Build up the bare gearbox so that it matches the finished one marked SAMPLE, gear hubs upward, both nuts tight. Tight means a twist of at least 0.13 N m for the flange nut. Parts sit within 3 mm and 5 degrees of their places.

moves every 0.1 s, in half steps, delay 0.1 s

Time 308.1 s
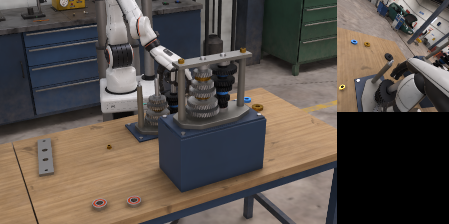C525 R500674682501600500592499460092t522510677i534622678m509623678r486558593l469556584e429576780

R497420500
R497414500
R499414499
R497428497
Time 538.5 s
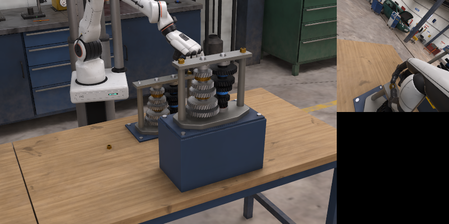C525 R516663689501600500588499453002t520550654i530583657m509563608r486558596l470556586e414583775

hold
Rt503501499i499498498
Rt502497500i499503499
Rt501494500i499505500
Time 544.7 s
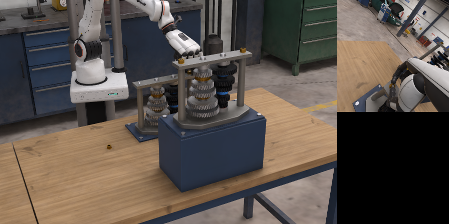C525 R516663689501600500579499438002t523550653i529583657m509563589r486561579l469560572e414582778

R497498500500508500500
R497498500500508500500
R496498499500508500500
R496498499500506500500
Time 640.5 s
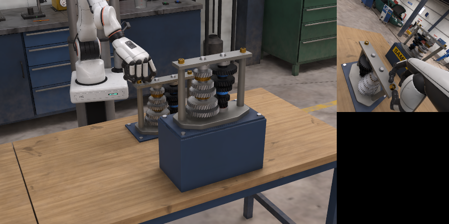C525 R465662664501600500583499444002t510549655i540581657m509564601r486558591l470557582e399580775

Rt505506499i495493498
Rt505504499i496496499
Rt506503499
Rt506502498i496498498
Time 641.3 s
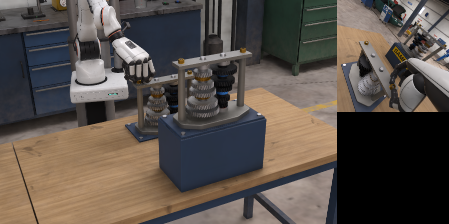C525 R465662664501600500583499444001t516550655i532580657m509564601r486558591l470557582e399580775

Rt508504498i496496498
Rt506504498i497496498
Rt503499499i498501499
Rt502496499i499504499
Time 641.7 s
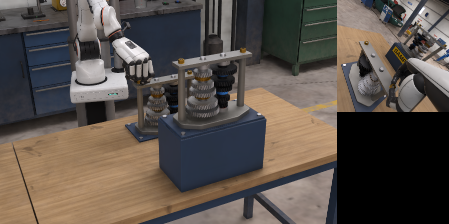C525 R465662664501600500583499444003t525548655i526582658m509564601r486558591l470557582e399580775

Rt500495500i499505500
Rt496497500i504503500
Rt489500500i509500500
Rt486505500i513495500
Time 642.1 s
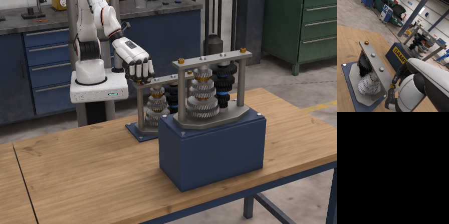C525 R465662664501600500583499444010t525544655i526587657m509564601r486558591l470557582e399580775

Rt487507500i510494500
Rt495507500i505494500
Rt501506500i499494499
Rt505507499i496493498
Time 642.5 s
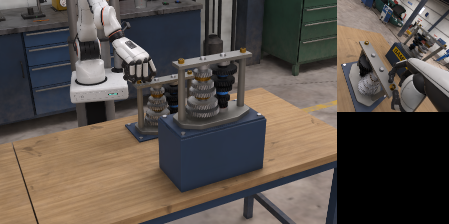C525 R465662664501600500583499444001t509550655i540580657m509564601r486558591l470557582e399580775

Rt506505499i496495498
Rt505503499i497497499
Rt506502498i496498498
Rt507502498i496498498
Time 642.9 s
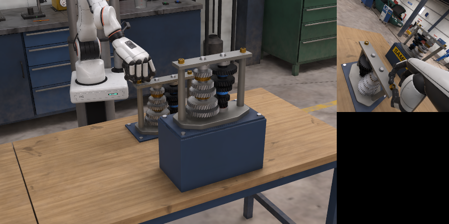C525 R465662664501600500583499444000t512553656i537577657m509564601r486558591l470557582e399580775

Rt508502498i495498498
Rt508503498i494498498
Rt509503498i494497498
Rt508504497i494496497
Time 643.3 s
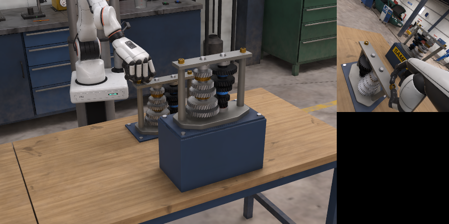C525 R465662664501600500583499444002t518549656i532581658m509564601r486558591l470557582e399580775

Rt507505497
Rt503500499i498500499
Rt502497500i500503500
Rt501495500i500504500
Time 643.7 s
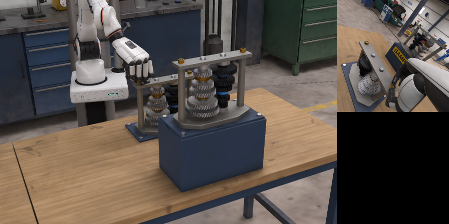C525 R465662664501600500583499444004t526548655i525583657m509564601r486558591l470557582e399580775

R499498501t498496500i502503500
Rt492499500i507501500
Rt486503500i511497500
Rt486506500i512494500
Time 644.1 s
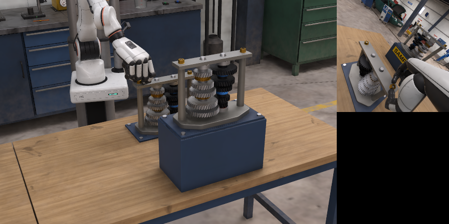C525 R465662664501600500583499444010t523543655i529587657m509564601r486558591l470557582e399580775

Rt492507500i507494500
Rt499507500i501494499
Rt504507499i497493498
Rt505506499i496493498
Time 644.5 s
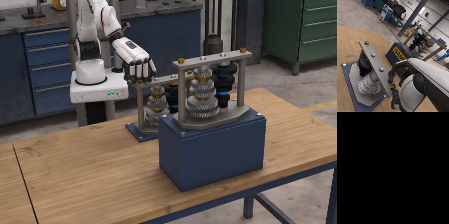C525 R465662664501600500583499444000t510551655i540579657m509564601r486558591l470557582e399580775

Rt505504499i497497499
Rt505503499i496498499
Rt506502498i495499498
Rt507502498i495499498
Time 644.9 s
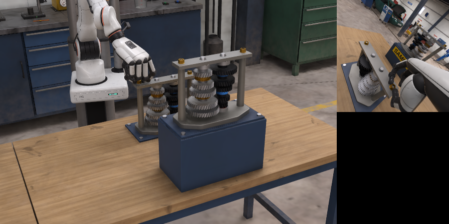C525 R465662664501600500583499444000t513552656i537577657m509564601r486558591l470557582e399580775

Rt508502498i495499498
Rt509502498i495498498
Rt509503498i495497498
Rt508504498i496497498
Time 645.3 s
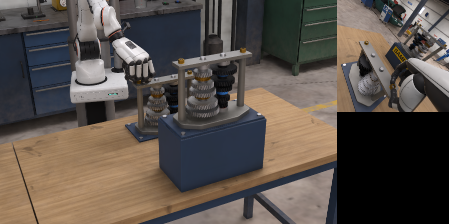C525 R465662664501600500583499444002t519549655i530581657m509564601r486558591l470557582e399580775

hold
Rt503498499i498502499
Rt502496499i499505499
Rt500496500
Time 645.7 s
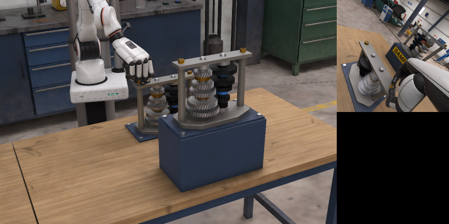C525 R465663664501600500583499444004t525547655i526582657m509564601r486558591l470557582e399580775

Rt495498500i505503500
Rt488501500i510499500
Rt485505500i513495501
Rt489507500i509494500
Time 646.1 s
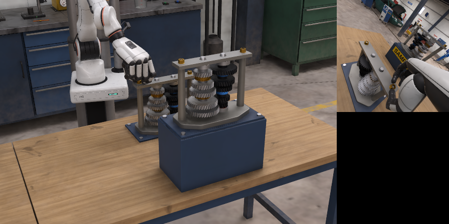C525 R465662664501600500583499444009t520544655i531586656m509564601r486558591l470557582e399580775

Rt496507500i503494500
Rt502507499i498494498
Rt505507499i496493498
Rt506504499
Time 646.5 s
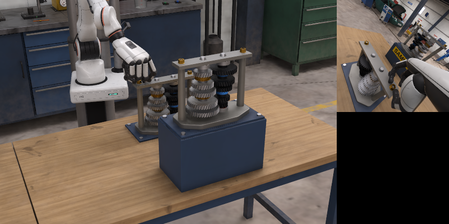C525 R465662664501600500583499444000t510552655i539578656m509564601r486558591l470557582e399580775

Ri497497499
Rt506502499i496498499
Rt507502498i495498498
Rt508502498i494498498
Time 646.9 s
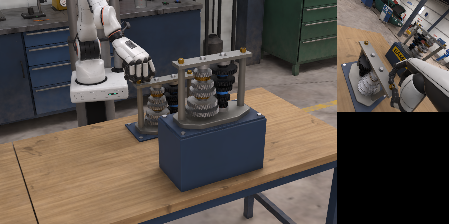C525 R465662664501600500583499444000t513552656i536578657m509564601r486558591l470557582e399580775

Rt509502498i494498498
Rt509503498i494497498
Rt509504498i496496498
Rt507505498
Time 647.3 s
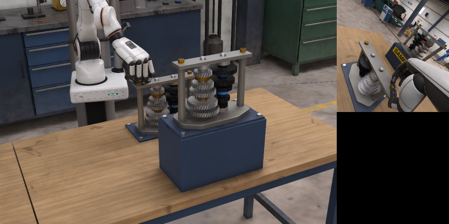C525 R465662664501600500583499444003t520548656i529582658m509564601r486558591l470557582e399580774

Rt504500499i499501499
Rt502497499i499503499
Rt501496499i499505499
Rt497497500i502503500
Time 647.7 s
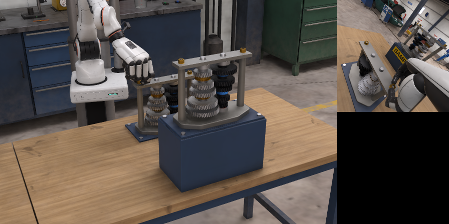C525 R465663664501600500583499444006t526546655i526584657m509564601r486558591l470557582e399580775

Rt491500500i508500500
Rt486504500i512496500
Rt487506500i511494500
Rt493506500i506494500
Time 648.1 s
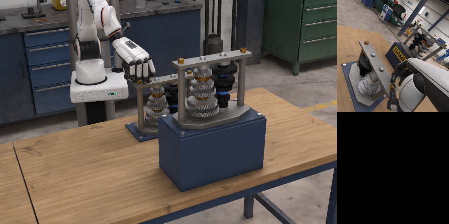C525 R465662664501600500583499444008t516545655i534585657m509564601r486558591l470557582e399580775

Rt500506499i500494499
Rt504507499i496493498
Rt505507499
Rt505504499i497497499
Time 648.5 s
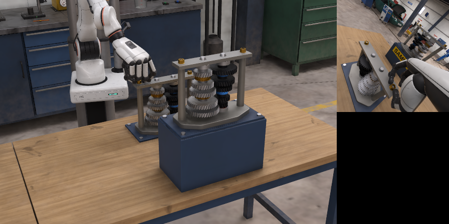C525 R465662664501600500583499444000t511552655i538577656m509564601r486558591l470557582e399580775

Rt506503498i496497498
Rt507502498i495498498
Rt508502498i495498497
R497500503t509503498i495498497
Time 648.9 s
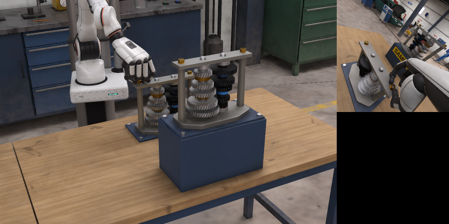C525 R465662664501600500583499444000t513551655i535579657m509564601r486558591l470557582e399580775

Rt509503498i494497497
Rt509504498i494496498
Rt507504498
Rt506505498
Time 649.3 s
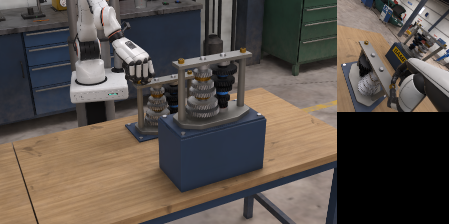C525 R465663664501600500583499444003t522548655i527583657m509564601r486558591l470557582e399580774

Rt502498500i499502500
Rt501495500i499504500
Rt499495500i501504500
Rt494498500i506502500
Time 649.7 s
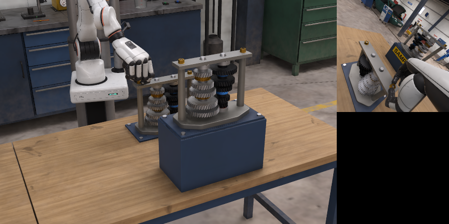C525 R465663664501600500583499444006t526546655i525584657m509564601r486558591l470557582e399580775

Rt487502500i511498500
R499498501t486506500i513494500
Rt490507499i508494499
Rt498507499i502494499
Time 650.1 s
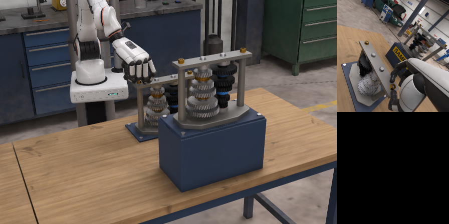C525 R465663664501600500583499444006t513546655i537584657m509564601r486558591l470557582e399580775

Rt503507499i497494498
Rt505507499i495493498
Rt505504500i496496499
Rt506503499i497497499
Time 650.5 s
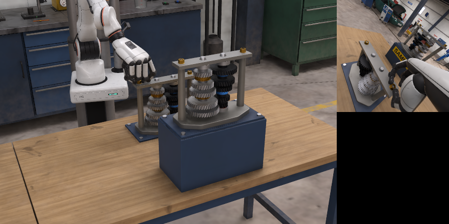C525 R465663664501600500583499444000t511553655i538577656m509564601r486558591l470557582e399580775

Rt506502498i496498498
Rt507502498i495498498
Rt508502498i494498498
Rt509503498i495498498
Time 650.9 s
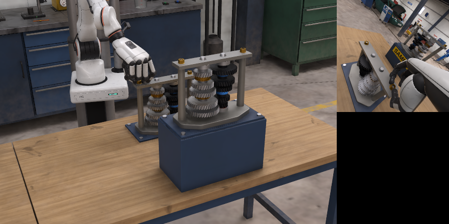C525 R465662664501600500583499444000t515550655i534579657m509564601r486558591l470557582e399580775

Rt509504498i495497498
Rt508504498i496496498
hold
Rt503499499i498501499
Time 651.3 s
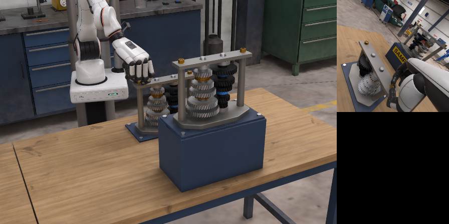C525 R465663664501600500583499444003t523548656i527582658m509564601r486558591l470557582e399580775

Rt502496499i499504499
Rt500495499i499505499
Rt496497500i504503500
Rt489501500i509500500
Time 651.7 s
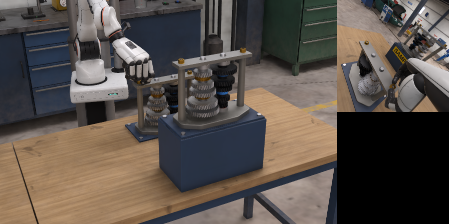C525 R465663664501600500583499444009t526544655i525585656m509564601r486558591l470557582e399580775

Rt486505500i513495500
Rt487507500i510494500
Rt494507500i504494500
Rt501507499i499494499
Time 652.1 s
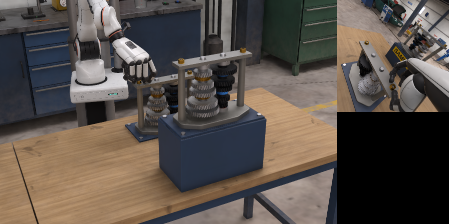C525 R465663664501600500583499444004t511548655i539582657m509564601r486558591l470557582e399580775

Rt505507499i496493498
Rt506505500
Rt506503499i497497499
Rt506502499i496498499
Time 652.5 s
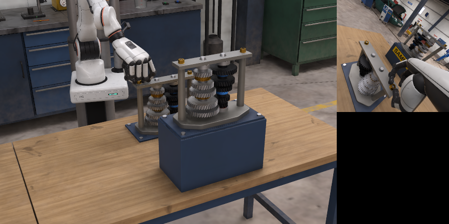C525 R465662664501600500583499444000t511553655i538577656m509564601r486558591l470557582e399580775

Rt507502498i495498498
Rt508502498i495498498
Rt509502498i495498498
Rt509503498i494497498
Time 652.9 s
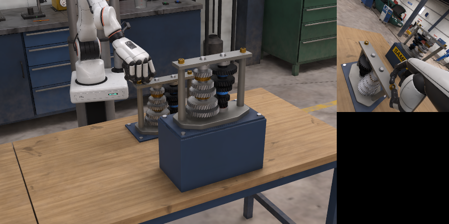C525 R465662664501600500583499444000t516550656i534580657m509564601r486558591l470557582e399580775

Rt509504498i495497498
hold
Rt504500499i498500499
Rt502497499i498503499
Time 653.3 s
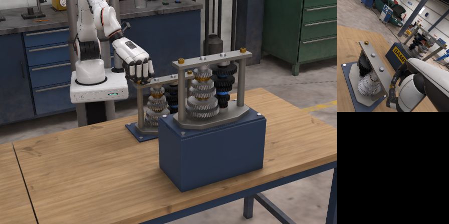C525 R465662664501600500583499444004t524548656i527582658m509564601r486558591l470557582e399580775

Rt502495499i499504499
Rt498496500i501504500
Rt492499500i507501500
Rt487504500i512497500
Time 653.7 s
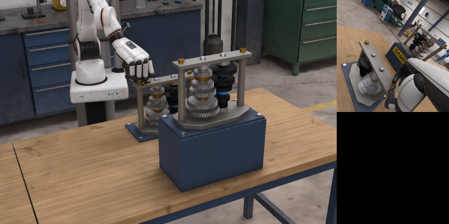C525 R465663664501600500583499444010t526543655i526586657m509564601r486558591l470557582e399580775

Rt486507500i512494500
Rt492507500i507494500
Rt499506499i501494499
Rt504507499i497493498
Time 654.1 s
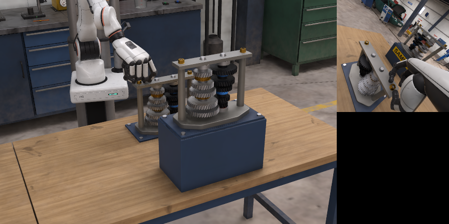C525 R465663664501600500583499444002t510549655i540581657m509564601r486558591l470557582e399580775

Rt505507499i495493498
Rt505504499i497496499
Rt506503499i497497499
Rt507503498i496498498
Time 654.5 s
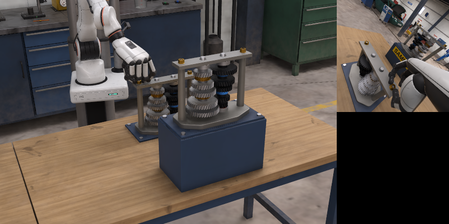C525 R465662664501600500583499444000t511552655i538577657m509564601r486558591l470557582e399580775

R499500501t508502498i495498498
Rt508503498i494498498
Rt509503498i494497498
Rt508504497i494497497
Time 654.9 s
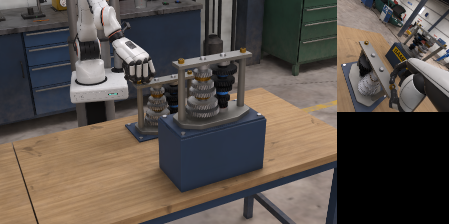C525 R465662664501600500583499444002t517549656i533581658m509564601r486558591l470557582e399580775

Rt507504497i495496497
Rt506505498
Rt503499500i499501500
Rt501496500i499504500
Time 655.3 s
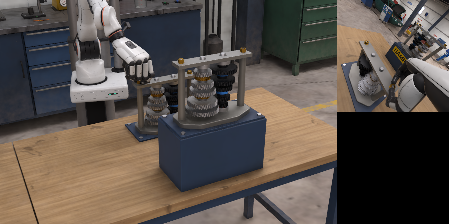C525 R465663664501600500583499444004t525548655i525582657m509564601r486558591l470557582e399580775

Rt499495500i500505500
Rt494497500i504503500
Rt488501500i510499500
Rt485506500i513495500
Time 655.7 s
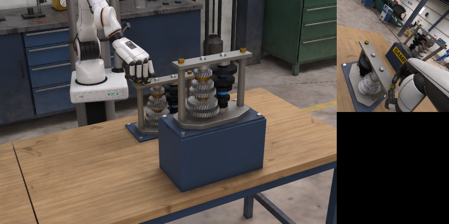C525 R465663664501600500583499444010t524543655i527587657m509564601r486558591l470557582e399580775

Rt489507500i509494500
Rt496507499i503494499
Rt502506499i498494499
Rt505507499i496493498
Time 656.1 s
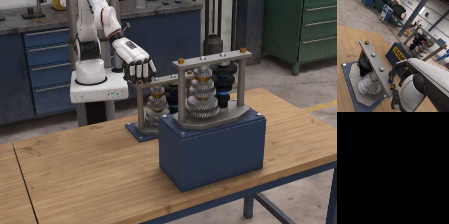C525 R465663664501600500583499444000t509550655i539580657m509564601r486558591l470557582e399580775

Rt506504500
hold
Rt506503499i497497499
Rt506502498i496498498
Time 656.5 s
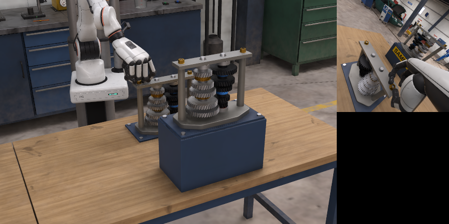C525 R465662664501600500583499444000t512553655i537577657m509564601r486558591l470557582e399580775

Rt507502498i496498498
Rt507503498i496498498
Rt507503498i496497498
Rt507503498i496497498
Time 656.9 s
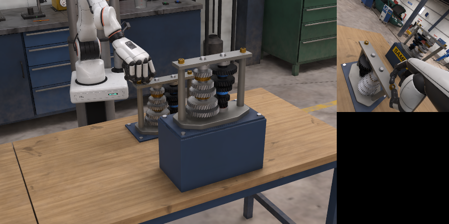C525 R465663664501600500583499444000t516550655i534580657m509564601r486558591l470557582e399580774

hold
Rt502499499i499501499
Rt499497499i500504499
Rt499496500i501505500
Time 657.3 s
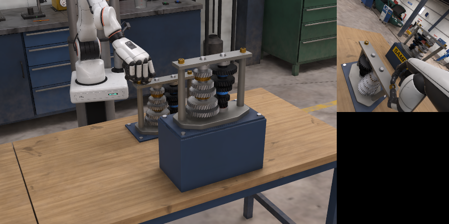C525 R465663664501600500583499444003t520548655i530581657m509564601r486558591l470557582e399580774

Rt497498500i503503500
Rt494501500i506499500
Rt492504500i508496500
Rt492505500i506495500
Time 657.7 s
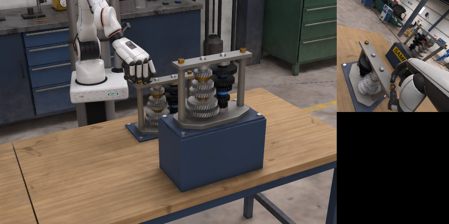C525 R465663664501600500583499444008t516545655i534585657m509564601r486558591l470557582e399580775

Rt496505500i502495500
Rt501505499i498495499
Rt505506499i496494498
Rt506506499i496494498
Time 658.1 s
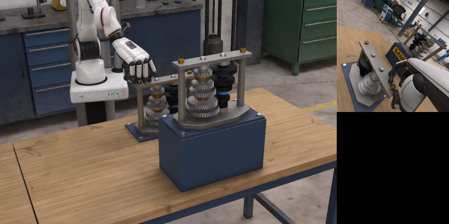C525 R465663664501600500583499444000t509551655i539579657m509564601r486558591l470557582e399580775

Rt505504500i497496499
Rt505504499
Ri498497498
hold
